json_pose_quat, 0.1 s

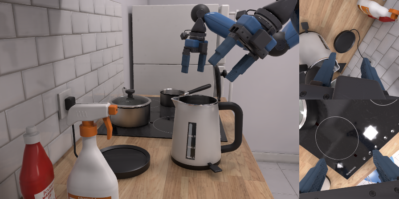R 680 -216 228, 9 1 -100, -63 -77 -7, 94. L 614 252 305, 65 9 -76, 70 30 64, 54. Camera 692 904 401, 15 -95 -26, -99 -15 -1
{"right": {"position": [0.680, -0.216, 0.228], "rotation": [0.020, -0.940, 0.338, -0.043], "gripper": 0.094}, "left": {"position": [0.614, 0.252, 0.305], "rotation": [0.254, 0.539, 0.766, 0.240], "gripper": 0.054}}

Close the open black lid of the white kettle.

{"left": {"position": [0.597, 0.244, 0.310], "rotation": [0.242, 0.629, 0.671, 0.308]}}
